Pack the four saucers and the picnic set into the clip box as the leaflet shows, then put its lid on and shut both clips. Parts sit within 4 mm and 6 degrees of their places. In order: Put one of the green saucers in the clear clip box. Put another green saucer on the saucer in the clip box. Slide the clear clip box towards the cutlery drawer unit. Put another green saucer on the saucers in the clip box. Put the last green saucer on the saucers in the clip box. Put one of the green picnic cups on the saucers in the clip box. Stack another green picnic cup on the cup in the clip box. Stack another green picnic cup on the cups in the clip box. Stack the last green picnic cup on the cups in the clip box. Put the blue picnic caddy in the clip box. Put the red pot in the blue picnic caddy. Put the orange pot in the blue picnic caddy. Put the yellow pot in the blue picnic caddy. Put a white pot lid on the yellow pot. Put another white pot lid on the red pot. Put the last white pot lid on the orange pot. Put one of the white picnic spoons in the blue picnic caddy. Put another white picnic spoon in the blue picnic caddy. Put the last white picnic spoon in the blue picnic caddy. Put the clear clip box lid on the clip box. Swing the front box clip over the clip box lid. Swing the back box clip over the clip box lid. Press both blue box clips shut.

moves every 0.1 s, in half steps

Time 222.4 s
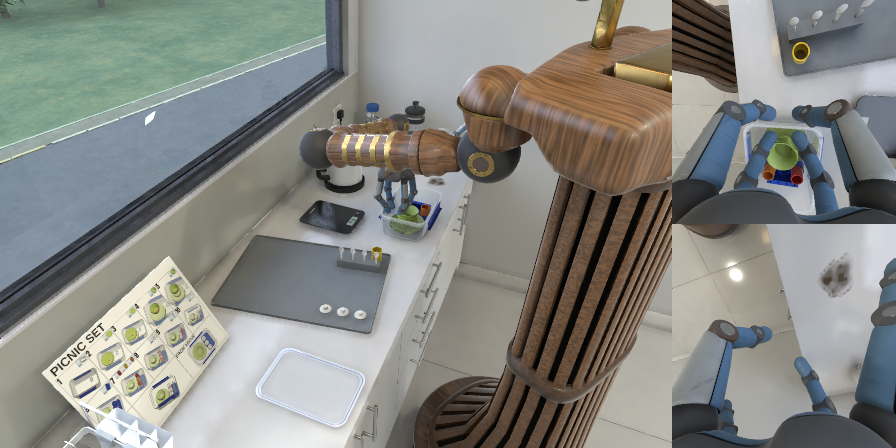C536 R646735717499600498493502600053t500463679i646500658m500536679r354500657e723646649 L547737604501597477406493466039t500529679i529500678m500471679r471501679e487645537

L443536414496500514500
L448542420496500514500
L454540429496500511500
L464532444497502508500
L477522462497502505500
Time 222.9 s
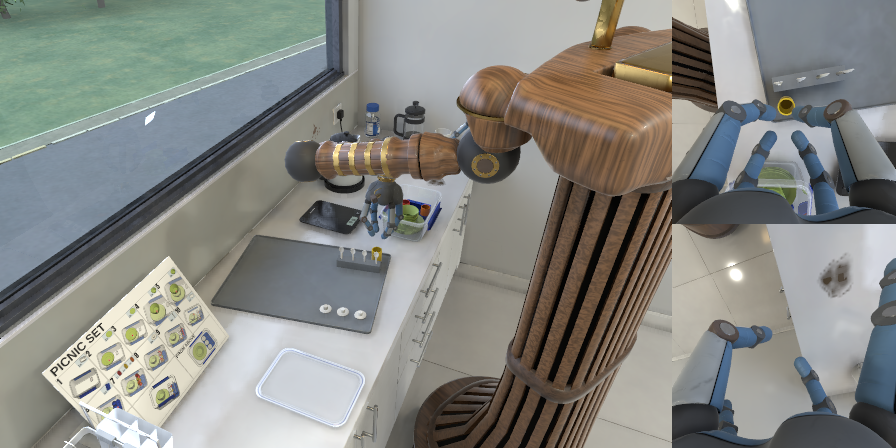C536 R646735717499600498493502600053t500463679i646500658m500536679r354500657e723646649 L534747585491596475407483467039t500529679i529500678m500471679r471501679e480647523

L487512479498500504500e499496498
L495504488
L498500494
hold
hold
hold
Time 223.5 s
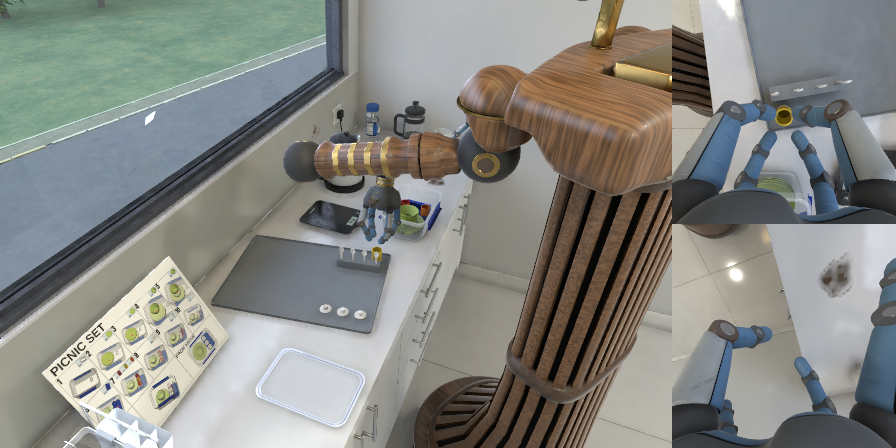C536 R646735717499600498493502600053t500463679i646500658m500536679r354500657e723645649 L532749582489596475408481467039t500529679i529500678m500471679r471500679e479646522

L499508496t500505500i506500500m500495500r495500500
L499518496
L499522496
L499522496
L500526497
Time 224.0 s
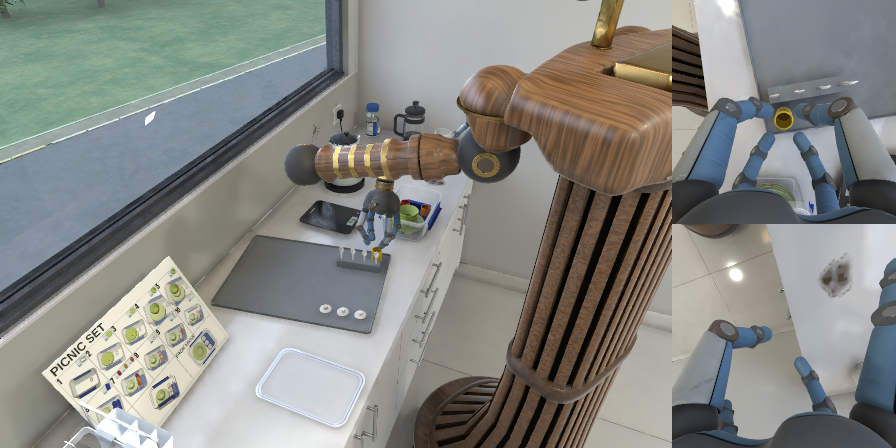C536 R646735717499600498493502600053t500463679i646500658m500536679r354500657e723645649 L532753582489596474408481467049t500534679i535500678m500466679r466501679e480649522

L500532497
L500538497
L500538497
L500530497
L499520496
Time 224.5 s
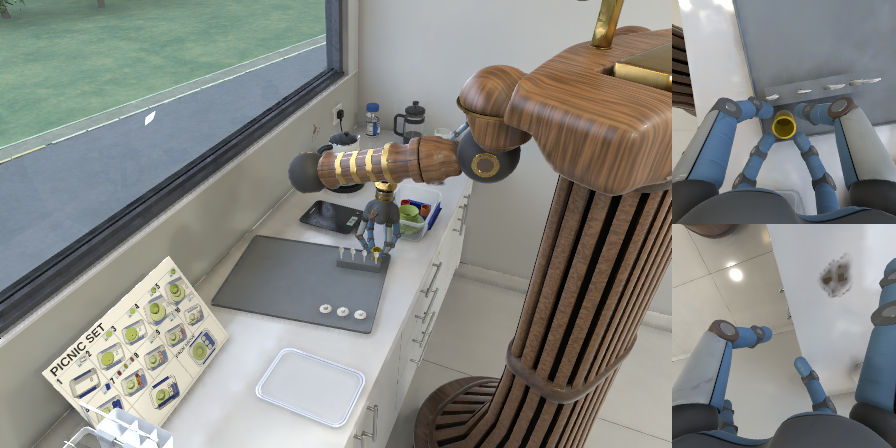C536 R646735717499600498493502600053t500463679i646500658m500536679r354500657e723645649 L532763582489596474408481467049t500534679i535500679m500466679r466500679e482655523

L499510496
hold
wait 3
L500500497
L502500499
hold
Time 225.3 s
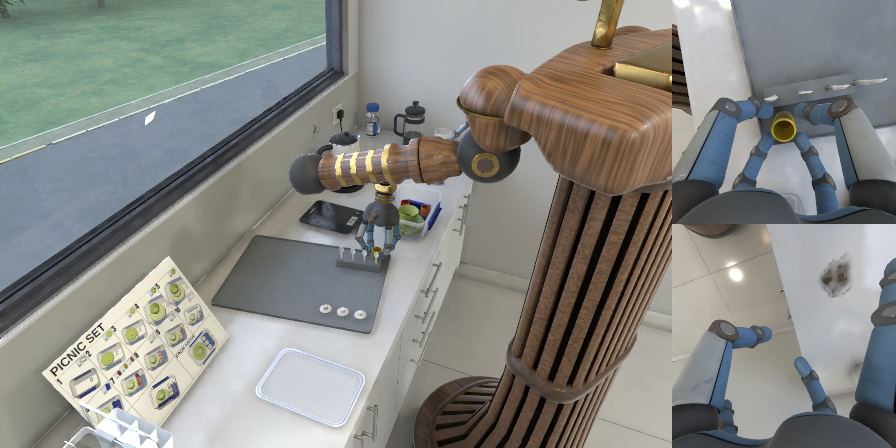C536 R646735717499600498493502600053t500463679i646500658m500536679r354500657e723645649 L532764582489596475408481467049t500534679i535500679m500466679r466500679e482656522

hold
hold
Lt500496500i496500500m500505500r505499500
hold
Lt500496500i496500500m500506500r505500500
Lt500496500i496500500m500506500r505500500
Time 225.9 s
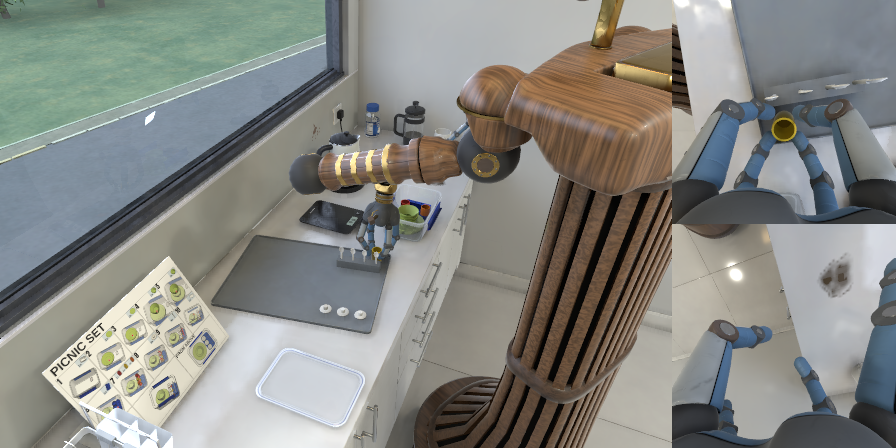C536 R646735717499600498493502600053t500463679i646500658m500536679r354500657e723645649 L532764582489596475408481467040t500530679i531500679m500471679r471500679e483656523

Lt500496500i496500500m500506500r505500500
Lt500496500i496500500m500506499r505500499
Lt500496500i495500500m500506499r506500499
Lt500501500i495500500m500501499r501500500
Lt500499499i499500499m500503498r502500499
Lt500495497i494500497m500509496r508500496
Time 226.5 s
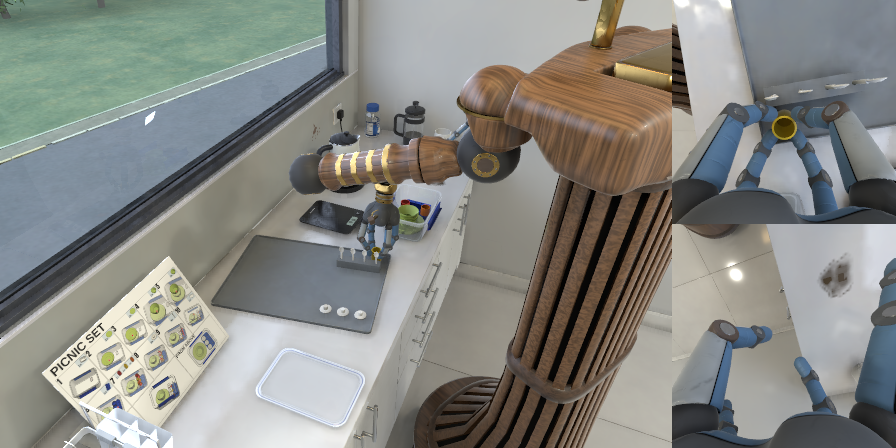C536 R646735717499600498493502600053t500463679i646500658m500536679r354500657e723645649 L532764582489596475408481467034t500528679i527500679m500475679r474500680e482656523

Lt500490496i490500494m500513494r513500493
Lt500492497i491500496m500512495r511500495
hold
L500490497
L500472497e495482504
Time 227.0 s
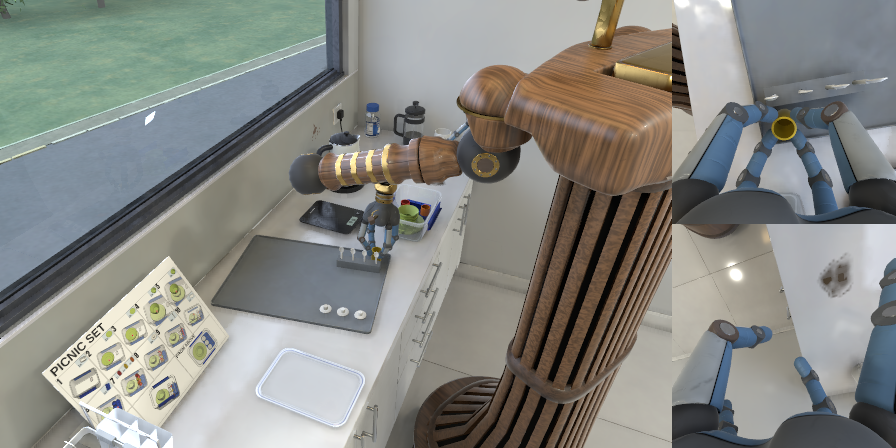C536 R646735717499600498493502600053t500463679i646500658m500536679r354500657e723645649 L532764582489596475408481467030t500526679i526500678m500476679r475500679e482655522

L500448500e491468505
L501426502e487456503
L507412508i491500496r511499495
L512406519500500500500t500492496i489500495m499513493r513499494
L523418538502500499500t500491496i488500494m499515493r514499493
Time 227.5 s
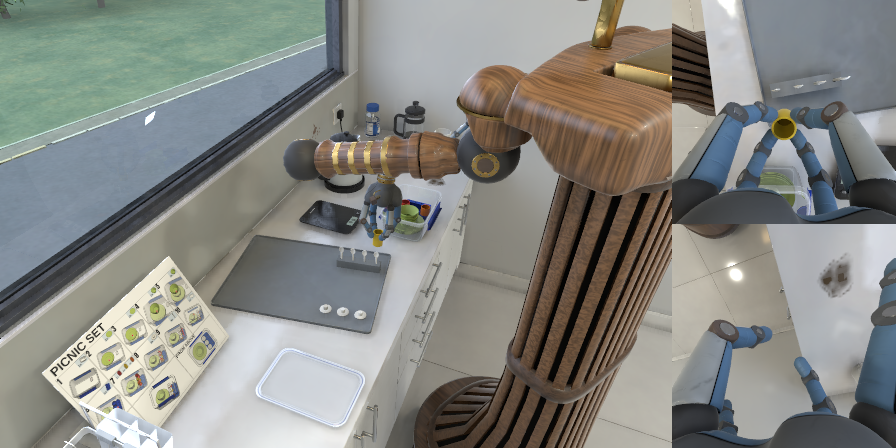C536 R646735717499600498493502600053t500463679i646500658m500536679r354500657e723645649 L533744584489596475408481467030t500526678i526500678m500476679r475500679e480644524

L537440560t500490495i487500493m499516492r515500492
L546462577i487500494e539488578
L551476583502502499500t500492497i490500496m499513494r512500494e547490584
L553486584t500493497i492500497m499512495r511499495
L553494581504502499500i491500496
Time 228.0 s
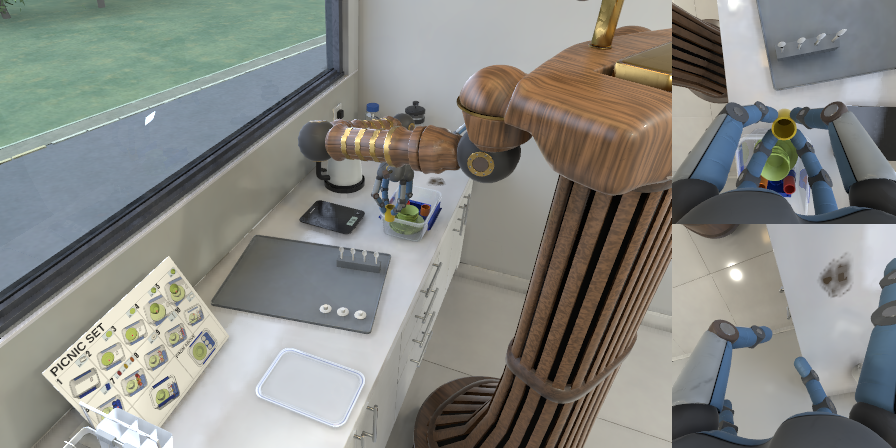C536 R646735717499600498493502600053t500463679i646500658m500536679r354500657e723646649 L546734605490597476407482468030t500526679i526500678m500476679r476500679e489641542

L551498583t500492496i489500495m499513493r512499494
L551500583504500499500t500491496i488500494m499515492r514500493e565502574
L553500584504500499500i487501494m499516492r515500493
L553500584t500490495r515500492
L551502585506500500500r515499492
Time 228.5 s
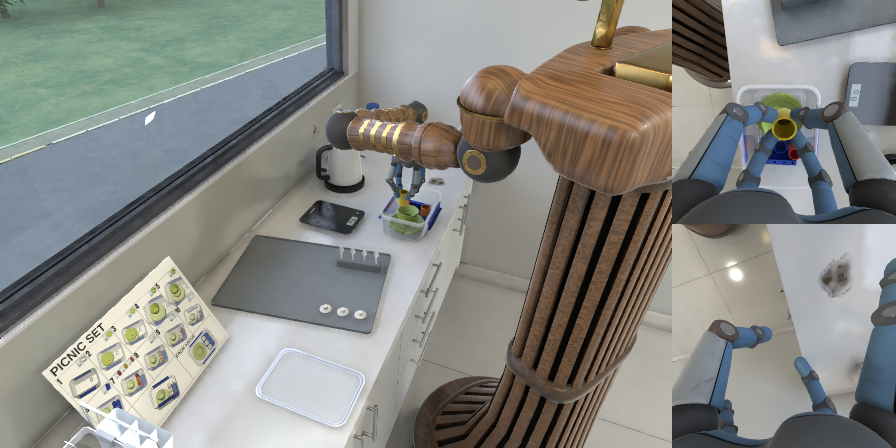C536 R646735717500600498493502600053t500463679i646500658m500536679r354500657e723645649 L560734629490597478407483468030t500526679i525500678m500476679r476500679e507642562

L551502585507502499500e580504560
L549504580e580500555
L542504569e579504548
L532508552504500499500e564510534
L519508531e543506521
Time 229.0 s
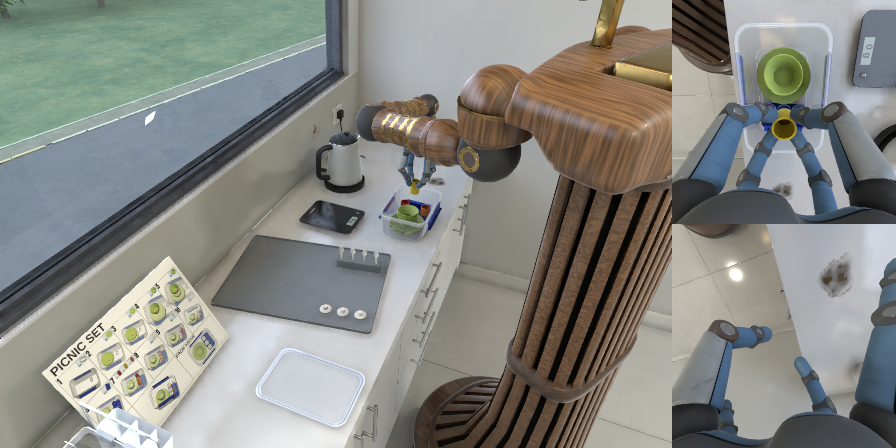C536 R646735717499600498493502600053t500463679i646500658m500536679r354500657e723645649 L572736650491597480406485468030t500525678i525500678m500476679r476500679e527643575

L508504515
L503500503
hold
L499500498503500500500
hold
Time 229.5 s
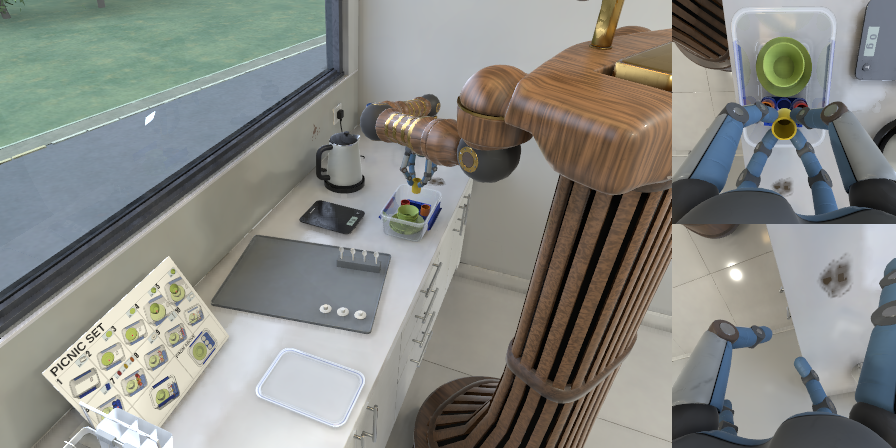C536 R646735717499600498493502600053t500463679i646500658m500536679r354500657e723645649 L574736652491598481406485468030t500525678i525500678m500476679r476500679e530644576

hold
hold
L500512497
L500530497498500501500
L500550497
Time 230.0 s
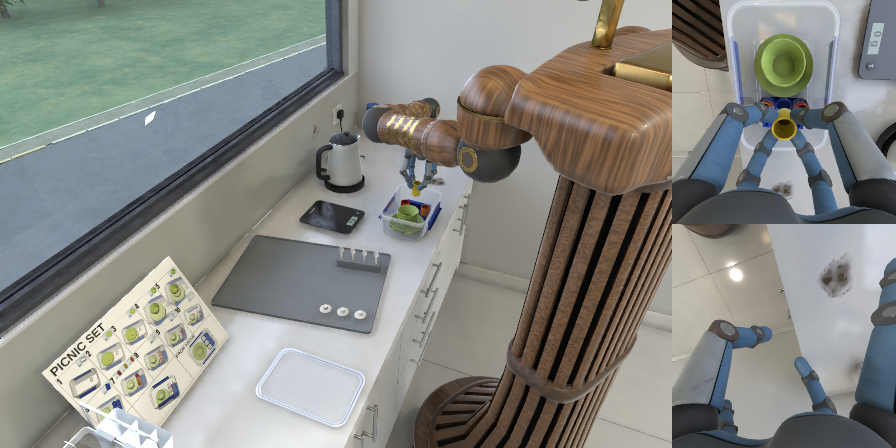C536 R646735717499600498493502600053t500463679i646500658m500536679r354500657e723645649 L574741652491598481406485468030t500525678i525500678m500476679r476500679e531645577

L500562497
L500564497e534536505
L500558497e531528505
L500540497
L500524494
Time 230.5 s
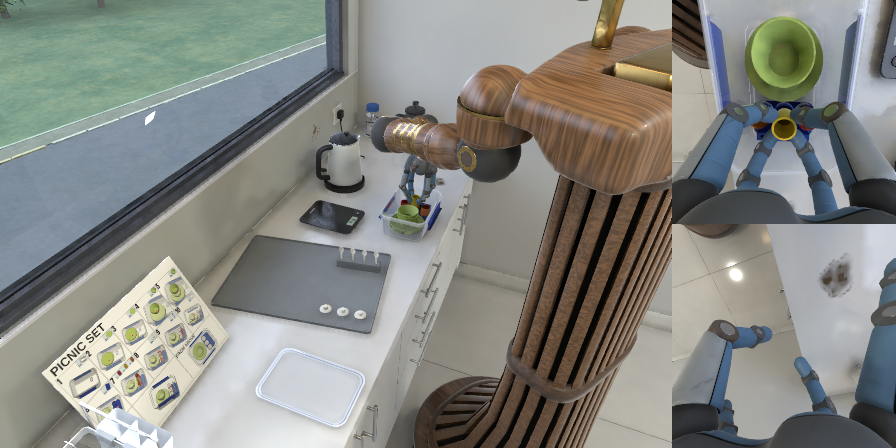C536 R646735717499600498493502600053t500463679i646500658m500536679r354500657e723645649 L574756653491598480406485468030t500525678i525500678m500476679r476500679e537653577

L499508496
L500502497
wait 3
L499498496
hold
L498498494
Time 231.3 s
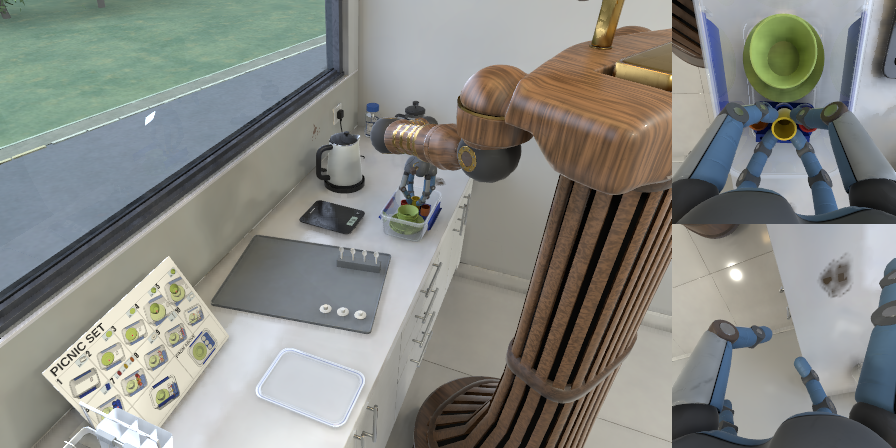C536 R646735717499600498493502600053t500463679i646500658m500536679r354500657e723645649 L574757653491598481406485468030t500525678i525500678m500476679r476500679e537654577

hold
hold
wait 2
L500502494501500502500
L500508494i489501494
L500510494
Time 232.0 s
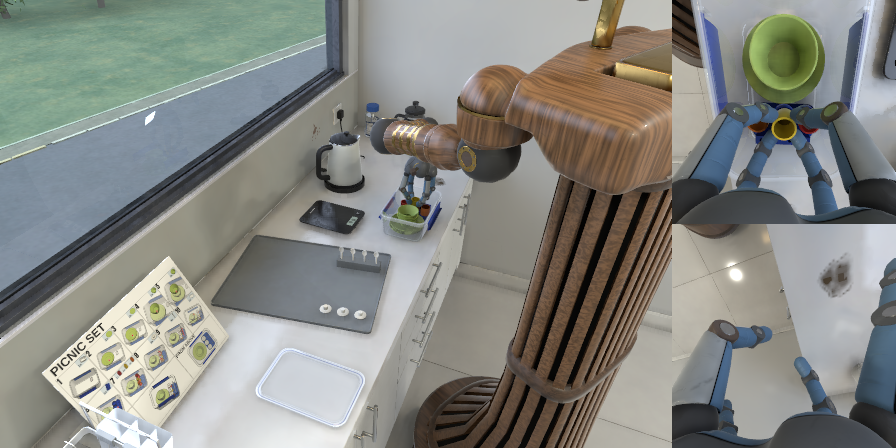C536 R646735717499600498493502600053t500463679i646500658m500536679r354500657e723645649 L574758652490598481407484468030t500525678i525500678m500476679r476500679e537655576

L499508496
L499506496
L500506497
L500508497
L500508494
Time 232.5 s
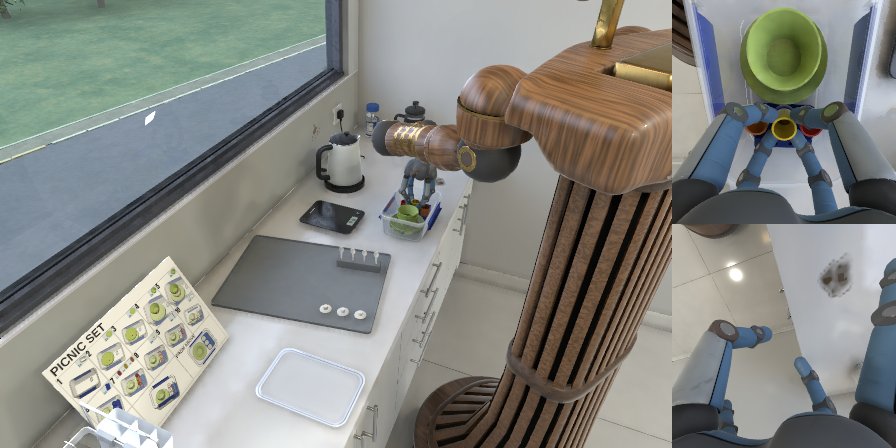C536 R646735717499600498493502600053t500463679i646500658m500536679r354500657e723645649 L574761652490598481407484468030t500525678i525500678m500476679r476500679e538656576

L499508496
L499506496
L500504497
hold
hold
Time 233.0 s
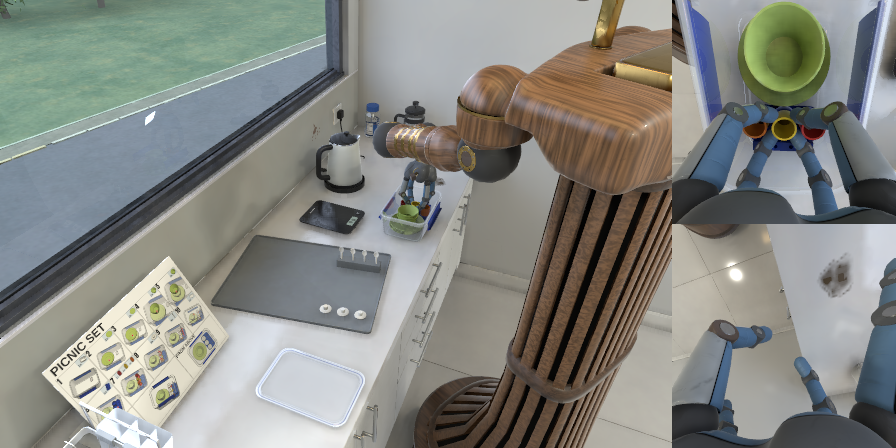C536 R646735717499600498493502600053t500463679i646500658m500536679r354500657e723645649 L574763652490598481407484468030t500525678i525500678m500476679r476500679e539658576

L499498496
hold
Li489500495r515500492
Lt500495498i494500498m499508496r508500496
Lt500500499i499500500m500501500r501500500
Lt500501500i501500500m500499500r499500500
Lt500501500i501500500m500499500r499500500
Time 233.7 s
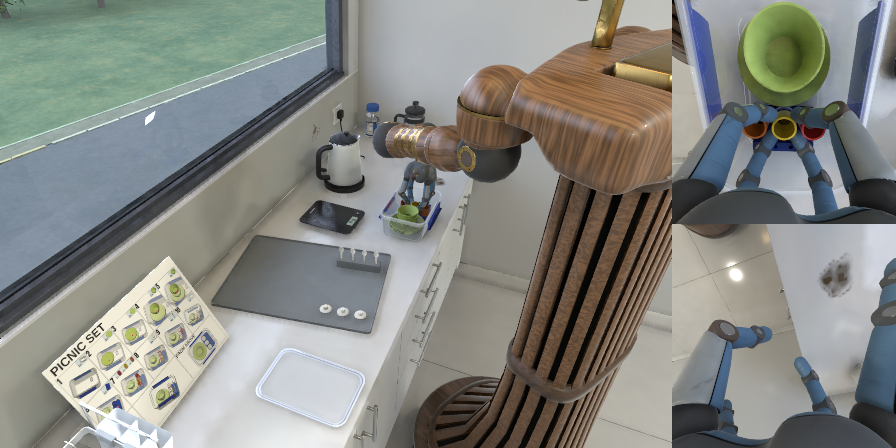C536 R646735717499600498493502600053t500463679i646500658m500536679r354500657e723645649 L574763652490598481407484468033t500527678i527500678m500475680r474500679e539658576

Lt500502500i502500499m500498499r498500499
hold
hold
hold
L500488500i499500500r498500500
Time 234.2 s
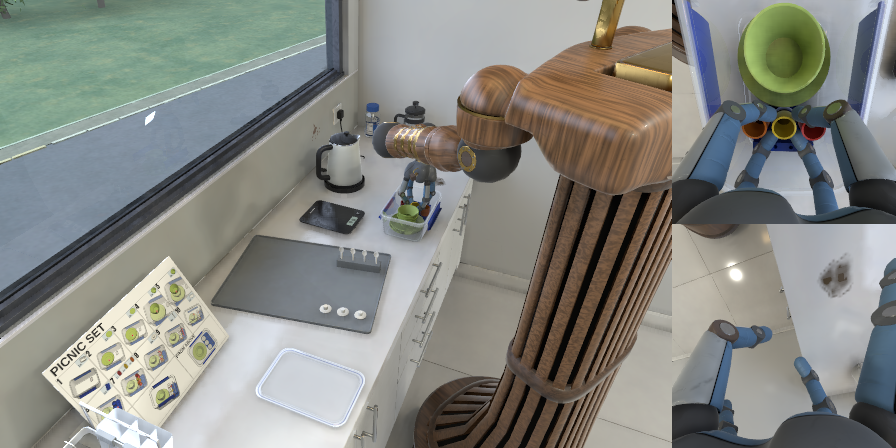C536 R646735717499600498493502600053t500463679i646500658m500536679r354500657e723645649 L574763652490598481407484468036t500529679i528500677m500473679r473500678e538658576

L503470503
L505454506r498499501e508474512
L504442505m500498500r498499501
L503430500i501500501m500497500
L498416494500498500500
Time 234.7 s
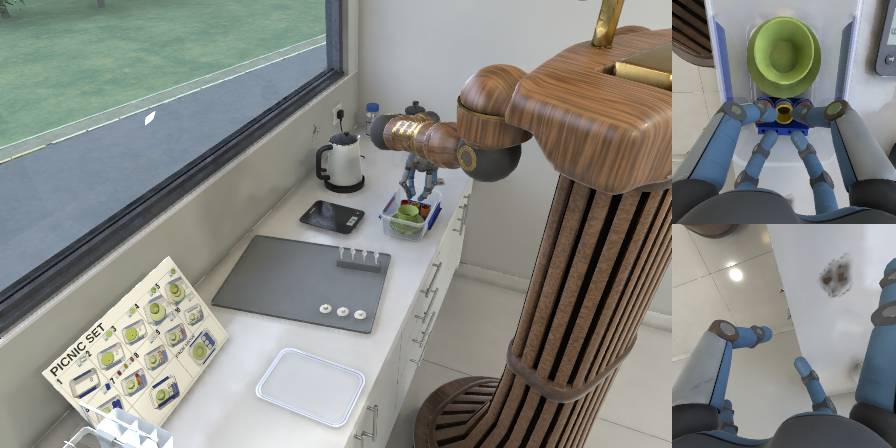C536 R646735717499600498493502600053t500463679i646500658m500536679r354500657e723645649 L575751654490598482407484468038t500529678i528500678m500472679r471500679e536651577

L485418471501490502500i502500501m500499500e455460491
L464440435503480503500e421468468
L449466412504474502500t500501500e401486446
L444484403504470502500e404502433
L445490402504470502500e411506429
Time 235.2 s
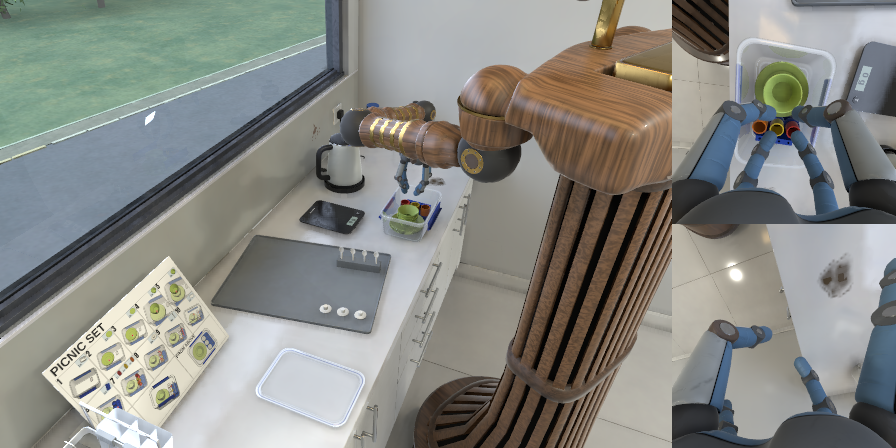C536 R646735717499600498493502600053t500463679i646500658m500536679r354500657e723645649 L565737637491598485414484451040t500530678i529500679m500470679r471500679e512644565

L448494402504470502500e418508425
L447496403504470502500e424506423
L445498402504468502500e429504419
L444498400504468502500e434504416
L444498400503470500500
